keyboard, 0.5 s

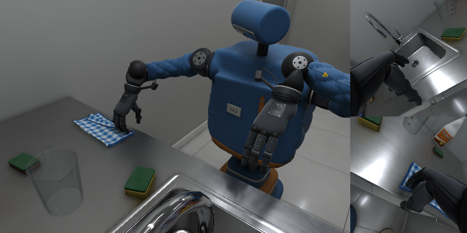R -176 539 853, 14 98 15, -68 20 -70, 46, tips 17 15 124, 26 78 125, 6 78 125, -15 78 121. L 209 396 502, 0 100 0, 63 0 78, 96, tips 17 13 122, 29 -106 123, 6 -107 125, -18 -107 121. Camera 563, 0 51 86, 100 1 0

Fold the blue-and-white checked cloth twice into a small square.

R> a52 r27 w19 k1 j1 x10 thumb 0 9 -1 index -1 -6 0 middle 0 -4 -1 ring 1 -6 0
